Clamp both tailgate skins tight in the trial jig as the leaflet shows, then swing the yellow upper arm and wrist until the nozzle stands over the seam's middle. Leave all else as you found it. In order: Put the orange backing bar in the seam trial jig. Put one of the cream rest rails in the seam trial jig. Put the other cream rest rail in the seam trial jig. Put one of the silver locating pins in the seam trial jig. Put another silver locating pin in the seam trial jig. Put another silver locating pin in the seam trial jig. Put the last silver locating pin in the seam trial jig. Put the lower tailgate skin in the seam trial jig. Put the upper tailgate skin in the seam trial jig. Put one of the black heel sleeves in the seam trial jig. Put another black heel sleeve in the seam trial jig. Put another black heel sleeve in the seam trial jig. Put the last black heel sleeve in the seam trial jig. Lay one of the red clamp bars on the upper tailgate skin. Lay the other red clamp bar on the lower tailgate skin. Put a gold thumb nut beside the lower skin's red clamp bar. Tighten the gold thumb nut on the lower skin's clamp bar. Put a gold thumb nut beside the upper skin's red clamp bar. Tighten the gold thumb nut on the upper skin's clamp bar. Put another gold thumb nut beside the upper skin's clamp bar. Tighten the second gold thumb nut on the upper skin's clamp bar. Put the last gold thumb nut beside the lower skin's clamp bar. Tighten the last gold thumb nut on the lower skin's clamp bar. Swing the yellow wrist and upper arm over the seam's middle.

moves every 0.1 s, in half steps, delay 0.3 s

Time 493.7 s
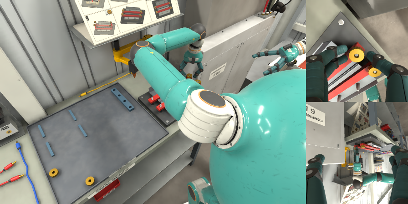C548 R633634430417556502498500400126t500425646i512574647m488574647e714633370 L550654434500600500600500506037t500528646i512473646m488474647e493593386

L500500500500398500500
L500500500500400500500e500496500
L500498500500400500500
L500498500500400500500
L500502500500400500500
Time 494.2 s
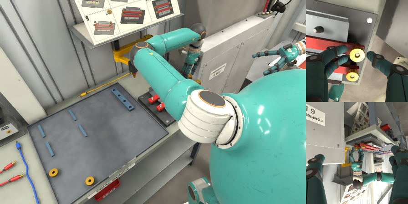C548 R633634430417556502498500400126t500425646i512574647m488574647e714633370 L550654434500600500553499585037t500528646i512473646m488474647e493593386

L500502500500398500500
L500500500500398500500
L500498500500400500500
L502500500500400500500
L502500500500400500500
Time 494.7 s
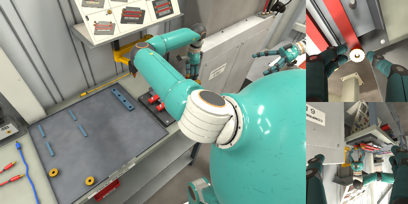C548 R633634430417556502498500400126t500425646i512574647m488574647e714633370 L550654434500600501462499592037t500528646i512473646m488474647e493594386

L500500500500398500500
L500500502500398500500
L500502500500402500500
L500502500500422500500
L500502500500444500500e498496500
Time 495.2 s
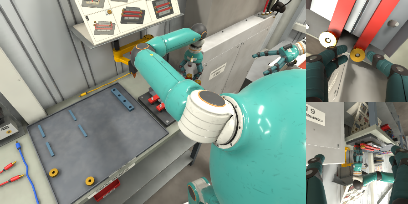C548 R633634430417556502498500400126t500425646i512574647m488574647e714633370 L550654435499600500401499513037t500528646i512473646m488474647e494595386

L500500500500470500500
L500498500500490500500
hold
L500500500
Lt500496500i500503500m500504500
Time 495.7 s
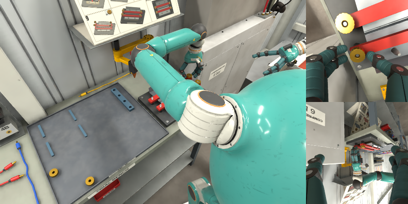C548 R633634430417556502498500400126t500425646i512574647m488574647e714633370 L550654435499600500405499469037t500528646i512473646m488474647e494595386

L500498500t500495500i500504500m500505500
L500496500t500495500
L500496500t500495500i500504500m500505500
Lt500500499i500504500m500505500
L502498500t500501500i500504501m500505500
Lt500501500i500504501m500505500
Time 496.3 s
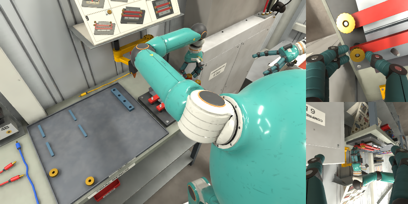C548 R633634430417556502498500400126t500425646i512574647m488574647e714633370 L550654435499600500405499469029t500524646i512477646m488478647e494595386

Li500504500m500505500
Li500506500m500501500
L500500500500502500500i500506500
L498500500500520500500i500505500
L498500500500544500500t500495499i500502499m500505499
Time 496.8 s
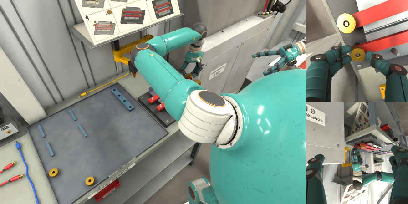C548 R633634430417556502498500400126t500425646i512574647m488574647e714633370 L550654435499600500405499469025t500525646i512482647m488483647e494595386

L498502498500570500500t500489497i500506497m500509497
L498502498500590500500t500487496i500509496m500511497
L498500500500600500500
L500500500500602500500t500488496i500509496m500511496
L500500500500600500500
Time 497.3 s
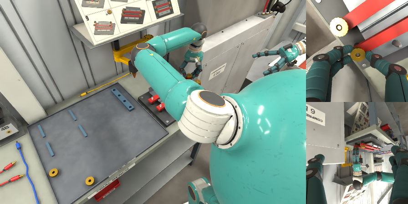C548 R633634430417556502498500400126t500425646i512574647m488574647e714633370 L550654434500600500400500509022t500523646i512485647m488484647e493594386

L500500500500600500500t500487496i500510496
L502500500500600500500
L502500500500600500500m500511496
L502500500500602500500t500486495i500510496m500512496
L504500501500602500500t500484494i500512495m500513495
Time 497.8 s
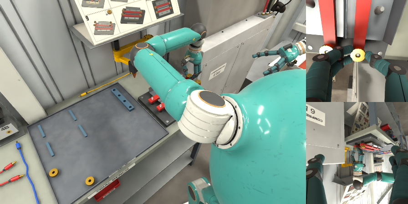C548 R633634430417556502498500400126t500425646i512574647m488574647e714633370 L550654434500600500457500591021t500523646i512485646m488485647e493594386

L504500501500602500500t500483494
L504500499500602500500m500514495
L504500499500600498500i500513495
L506500499500600498500
L506500499500602500500
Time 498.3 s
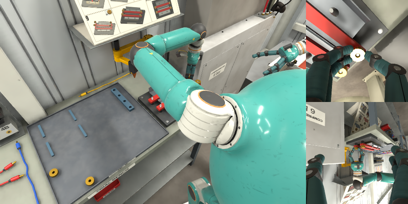C548 R633634430417556502498500400126t500425646i512574647m488574647e714633370 L550654434500600500541500591020t500523645i512485646m488485647e493593386

L506500499500602500500
L506500499498602500500
L507500497498602500500
L505500497500602500500
L505500497500602498500
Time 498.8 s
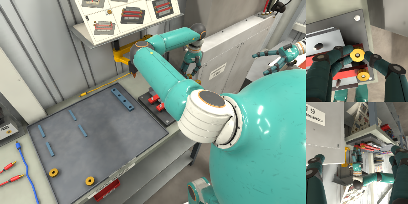C548 R633634430417556502498500400126t500425646i512574647m488574647e714633370 L550654434500600500598500521020t500522645i512485647m488484647e493592386

L505500497498602500500
L505502497498602500500
L505502497500600500500
L505500497500602498500
L505500497498602500500
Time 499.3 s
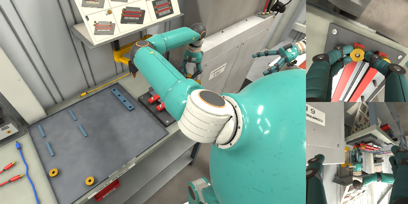C548 R633634430417556502498500400126t500425646i512574647m488574647e714633370 L550654435500600500573500432020t500522645i512485647m488484647e493592386

L503500496498602500500
L503502496500600500500
L503502496500596500500
L503502496498580500500
L503502496498558500500
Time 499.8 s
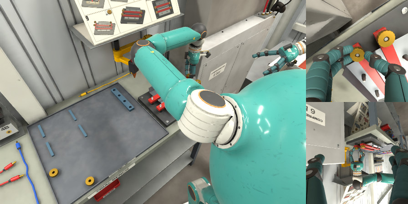C548 R633634430417556502498500400126t500425646i512574647m488574647e714633370 L550654435500600500487500401020t500522645i512485647m488484647e493592386

L502502498498532500500
hold
hold
Lt500488496i500510496m500511496
Lt500496499i500503499m500504499
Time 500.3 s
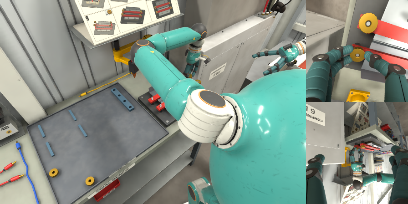C548 R633634430417556502498500400126t500425646i512574647m488574647e714633370 L550654435500600500437500422020t500522645i512485646m488484647e494592386

L500502498500500500500t500501500i500499500m500499500
Lt500502500i500498500m500498500
Lt500503500i500497500m500497500
Lt500504500i500496500m500496500
Lt500506500i500490500m500490499
Lt500502500i500492500
Lm500494500
Lm500499500
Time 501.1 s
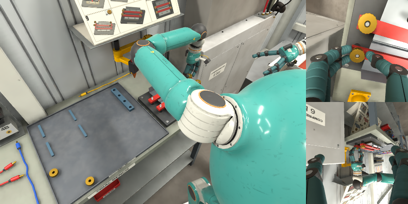C548 R633634430417556502498500400126t500425646i512574647m488574647e714633370 L550654434500600500437500422031t500528646i512480647m488479647e493592386

Lt500499500
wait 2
L500500500500478500500e500492500
L500498498500454500500
L500498498500430500500
L500500498500410500500
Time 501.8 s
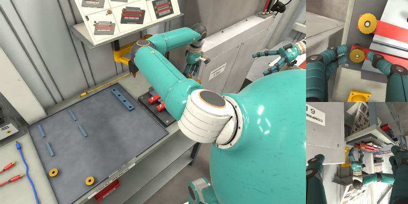C548 R633634430417556502498500400126t500425646i512574647m488574647e714633370 L550654434500600500439500421037t500528646i512474647m488473647e494591386

L500500500500400500500
L498500500500400500500
L498500502500400500500
L500500502500400500500
L500500500500400500500
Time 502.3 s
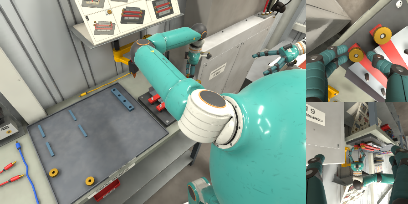C548 R633634430417556502498500400126t500425646i512574647m488574647e714633370 L550654434500600500511500401037t500528646i512474647m488473647e493591386

L500500500502400500500
L500500500502400500500
L500500500500400500500
L498500500500400500500
L498500500500400500500
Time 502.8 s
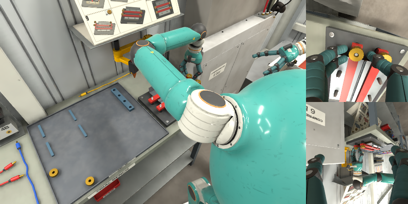C548 R633634430417556502498500400126t500425646i512574647m488574647e714633370 L550654434500600500591500459037t500528646i512474647m488473647e493592386

L498500500500398500500
L500500500500398500500e502496500
L500500500500400500500e502496502
L500498502500400500500
L500502500500400500500
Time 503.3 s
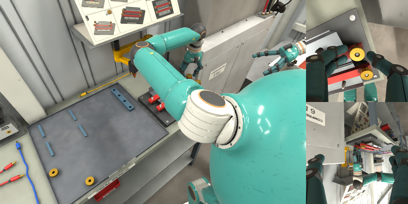C548 R633634430417556502498500400126t500425646i512574647m488574647e714633370 L550654434500600500586500551037t500528646i512474647m488473647e493593386

L500498500500400500500
L500500498498400500500
L500500500500400500500
L500500500500400500500
L500500500500398500500
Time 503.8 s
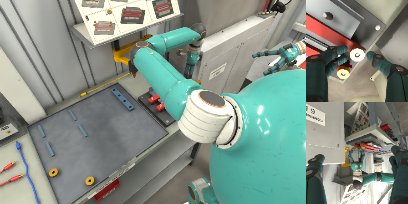C548 R633634430417556502498500400126t500425646i512574647m488574647e714633370 L550654434500600500518500598037t500528646i512474647m488473647e493593386

L500500500500400500500
L502500500500400500500
L500500500500398500500
L498500502500400500500
L498500502500400500500
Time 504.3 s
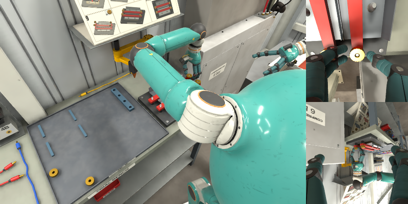C548 R633634430417556502498500400126t500425646i512574647m488574647e714633370 L550654434500600500431500572037t500528646i512474647m488473647e493594386

L500500500500404500500e500498500
L500500498500420500500e498496500
L498500498500442500500
L498500500500470500500
L500500500500490500500
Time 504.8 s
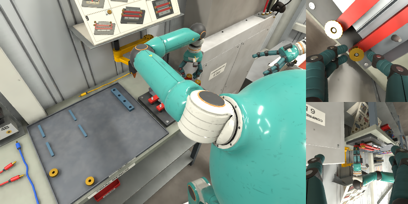C548 R633634430417556502498500400126t500425646i512574647m488574647e714633370 L550654434500600500401500483037t500528646i512474647m488473647e493595386

L500500500
hold
Lt500495500i500504500m500504500
L502502502i500505500m500505500
Lt500495500i500505500m500505500
Lt500495500i500505500m500505500
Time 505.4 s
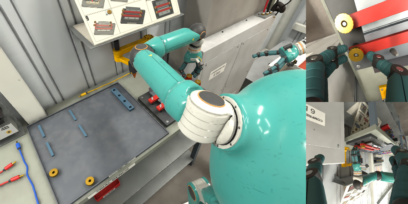C548 R633634430417556502498500400126t500425646i512574647m488574647e714633370 L549654434500600500405500469037t500528646i512474647m488473647e493595385

Lt500495500i500505500m500505500
Lt500499500i500505500m500505500
Li500502500m500505500
Lt500486495i500509497m500509497
Lt500473487i500518492m500518492
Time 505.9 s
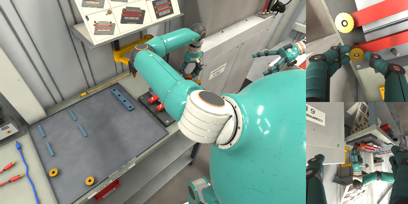C548 R633634430417556502498500400126t500425646i512574647m488574647e714633370 L550654435500600500405500469024t500522646i512481647m488480647e493595386

L500500500500504500500t500471486i500520491m500520491
L502500500500520500500t500475489i500518493m500517493
L502500500500542500500t500475489i500519493m500517493
L502500500500568500500
L502500500500588500500t500472486i500521491m500520491
L502500500500598500500t500469484i500523490m500522490
